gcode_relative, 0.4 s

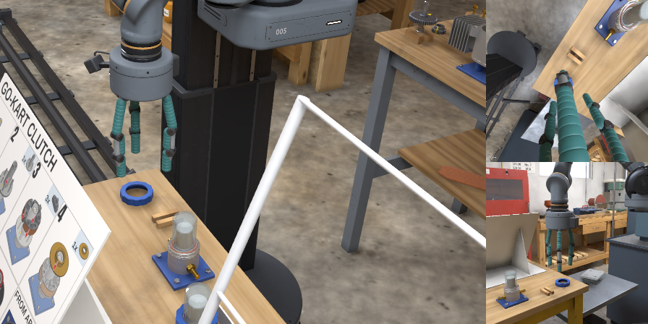R 275 -375 87, 0 0 -100, 98 -20 0, 74. Camera 1233 -810 772, -70 47 -54, 51 85 8

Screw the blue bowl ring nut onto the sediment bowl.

G91 G1 X-11.3 Y0.7 Z-52.1 A0.3 B0.3 C0.9 S74.2
